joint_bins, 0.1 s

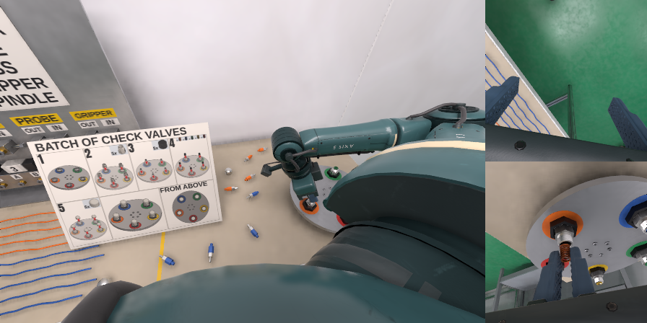R joints 46 79 -67 133 -109 111 2, 237 -383 99, -30 -40 -87, 79 -61 0, 12. L joints 102 108 -78 132 -77 109 -129, 237 424 265, 0 0 -100, -42 91 0, 110. Torso joints 455. Base. Head -34 45. Camera 97 -46 536, 59 -40 -70, -56 -83 0

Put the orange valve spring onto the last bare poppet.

127 128 128 128 127 127 128 22 128 128 128 128 128 128 128 255 128 128 128 128 128 128
